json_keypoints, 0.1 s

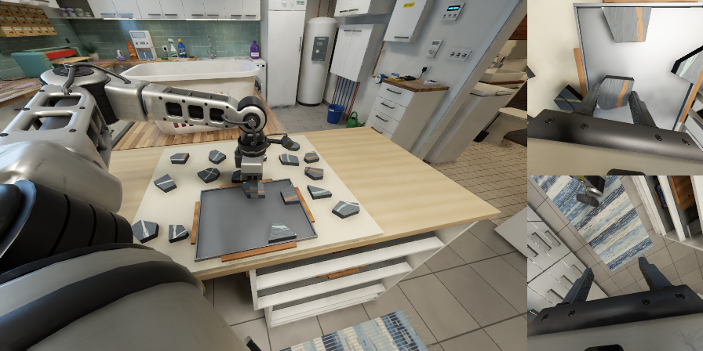R 291 -340 113, 0 0 -100, 87 49 0, 80. L 379 298 63, 1 0 -100, -80 -60 -1, 51. Base. Head 38 40. Camera 107 53 411, 60 47 -64, 62 -79 0
{"right": {"points": [291.2, -340.1, 232.6, 247.9, -364.2, 112.4, 335.0, -315.1, 112.7]}, "left": {"points": [377.4, 298.0, 183.2, 350.1, 276.4, 63.0, 407.1, 318.8, 63.4]}, "base": [0.0, 0.0, 0.000], "head": [0.668, 0.698]}

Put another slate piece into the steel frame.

{"left": {"points": [369.7, 294.4, 182.2, 346.0, 275.8, 62.2, 394.6, 311.5, 62.2]}, "head": [0.667, 0.698]}
